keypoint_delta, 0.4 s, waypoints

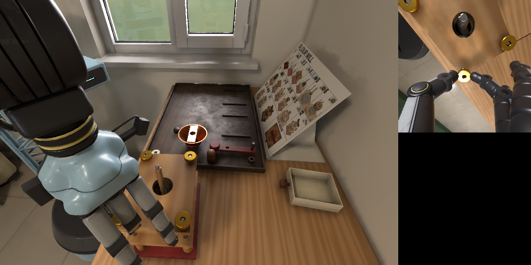R -150 326 161, 2 100 -1, 76 -2 -65, 23, tips 0 -25 176, 30 99 175, 0 21 178, -30 95 177. Camera 1364, -2 66 75, 100 3 0

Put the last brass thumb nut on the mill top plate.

R502499504511500490489501509t500509498i500500500m500485495r500500500
